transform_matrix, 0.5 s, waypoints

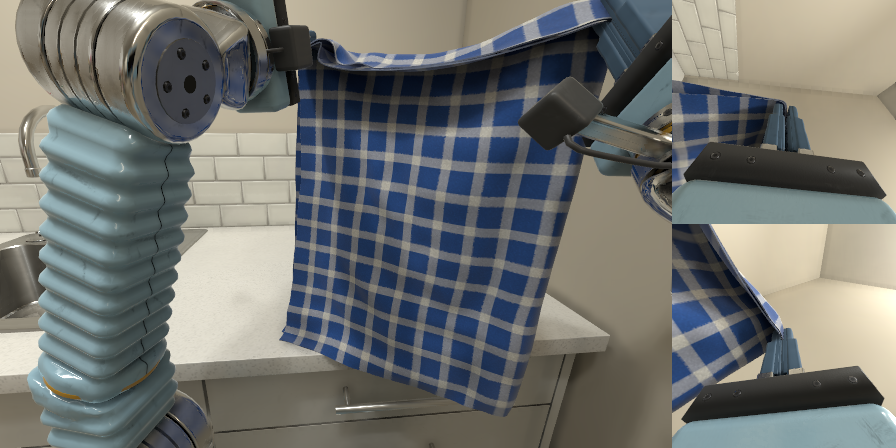R 217 328 1292, 17 70 70, -16 -68 72, 3. L -25 480 1301, 41 87 28, -12 -25 96, 7. Camera -21 95 1201, 9 95 -29, 100 -9 0
right matrix: -0.972 -0.162 0.167 0.217 0.233 -0.677 0.698 0.328 0.000 0.718 0.696 1.292; gripper: 0.003
left matrix: -0.903 -0.120 0.413 -0.025 0.430 -0.251 0.867 0.480 0.000 0.960 0.279 1.301; gripper: 0.007

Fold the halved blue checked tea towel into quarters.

right matrix: -0.975 -0.149 0.168 0.222 0.224 -0.649 0.727 0.366 0.000 0.746 0.666 1.275; gripper: 0.000
left matrix: -0.888 -0.111 0.446 -0.012 0.460 -0.210 0.863 0.533 -0.002 0.971 0.237 1.277
